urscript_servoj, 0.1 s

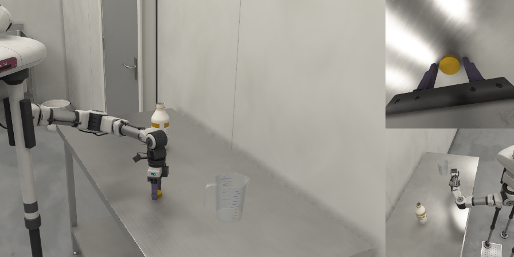R joints 33 74 84 87 -74 -95 -39, 367 -552 14, 0 0 -100, 98 17 0, 58. Torso joints 683. Camera -1137 -1161 899, 89 28 -35, 31 -95 3
servoj([0.5829, 1.2934, 1.4683, 1.5131, -1.2901, -1.6521, -0.6731])
rq_move(120)
set_torso([0.683])

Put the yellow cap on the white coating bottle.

servoj([0.5845, 1.2938, 1.4676, 1.5090, -1.2902, -1.6516, -0.6706])
rq_move(212)
